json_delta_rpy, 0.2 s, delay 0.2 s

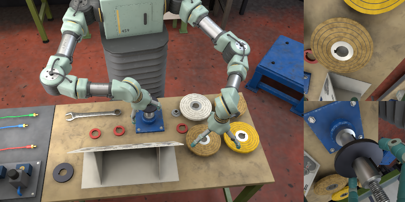R 405 -1 942, -26 35 -90, -53 72 44, 120, tips 0 -96 137, 48 25 147, -49 24 146. L 600 258 905, 0 0 -100, 70 71 -1, 142, tips 0 109 127, 96 -55 129, -95 -55 129. Base. Camera 1101 -131 1936, -58 13 -80, 21 98 0

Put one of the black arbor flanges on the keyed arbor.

{"right": {"position": {"x": -0.6, "y": 0.4, "z": -15.8}, "grip": 0.74}}
